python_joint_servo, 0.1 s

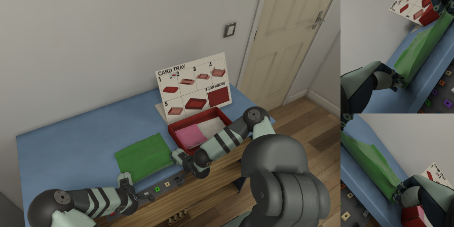R joints 107 25 56 123 56 58 -4, 508 -91 32, 35 3 -94, 93 9 35, 0, tips 12 41 101, 17 48 105, 3 44 104, -11 41 102. L joints 121 27 30 126 17 54 -27, 509 130 30, 34 -6 -94, -92 17 -35, 0, tips 12 -37 105, 19 -45 106, 4 -41 106, -11 -39 102. Torso joints 732. Base. Camera 15 195 911, 62 -33 -71, -47 -88 0
right.servo_j([1.870, 0.429, 0.976, 2.151, 0.985, 1.017, -0.063])
right.gripper.move(0.000)
right.move_thumb(0.012, 0.041, 0.101)
right.move_index(0.017, 0.048, 0.105)
right.move_middle(0.003, 0.044, 0.104)
right.move_ring(-0.011, 0.041, 0.102)
left.servo_j([2.112, 0.464, 0.527, 2.208, 0.294, 0.950, -0.472])
left.gripper.move(0.000)
left.move_thumb(0.012, -0.037, 0.105)
left.move_index(0.019, -0.045, 0.106)
left.move_middle(0.004, -0.041, 0.106)
left.move_ring(-0.011, -0.039, 0.102)
torso.move(0.732)
base.move(0.000, 0.000, 0.000)

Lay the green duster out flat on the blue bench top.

right.servo_j([1.850, 0.413, 0.974, 2.160, 1.019, 1.026, -0.021])
right.move_thumb(0.015, 0.050, 0.097)
right.move_index(0.017, 0.036, 0.100)
right.move_middle(0.003, 0.041, 0.102)
left.servo_j([2.100, 0.460, 0.524, 2.228, 0.306, 0.967, -0.458])
left.move_thumb(0.015, -0.061, 0.095)
left.move_index(0.016, -0.028, 0.100)
left.move_middle(0.004, -0.034, 0.102)
left.move_ring(-0.011, -0.038, 0.102)
